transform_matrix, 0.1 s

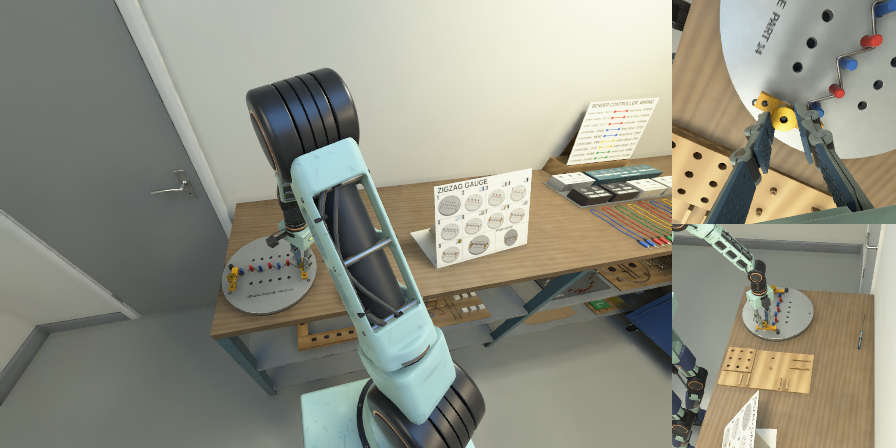R 482 135 65, 0 0 -100, 72 69 0, 27. Base. Camera 1 119 694, 71 -15 -69, -20 -98 0
matrix: -0.692 0.722 0.003 0.482 0.722 0.692 0.004 0.135 0.001 0.005 -1.000 0.065; gripper: 0.027
base: 0.000 0.000 0.000

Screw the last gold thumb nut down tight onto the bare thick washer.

matrix: -0.288 0.957 0.012 0.484 0.958 0.288 -0.001 0.134 -0.005 0.011 -1.000 0.070; gripper: 0.015
